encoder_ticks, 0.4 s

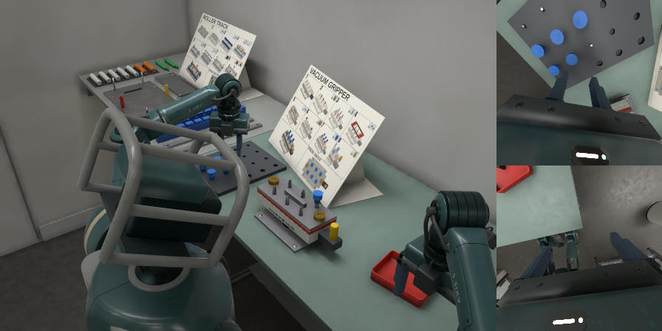R joints 125 59 -88 104 -63 115 -128, 375 -282 200, 0 0 -100, 0 -100 0, 110. L joints 112 66 -95 77 -85 107 -123, 468 470 106, 1 0 -100, 72 -70 1, 40. Torso joints 255. Base. Camera -160 -534 821, 48 69 -54, 82 -57 -1
3466,2714,1045,3233,1333,3356,593,110,3327,2803,969,2923,1085,3264,646,40,255,0,0,2048

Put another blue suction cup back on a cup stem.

3467,2714,1045,3234,1333,3357,593,110,3283,2841,959,2928,1064,3213,609,40,255,0,0,2048
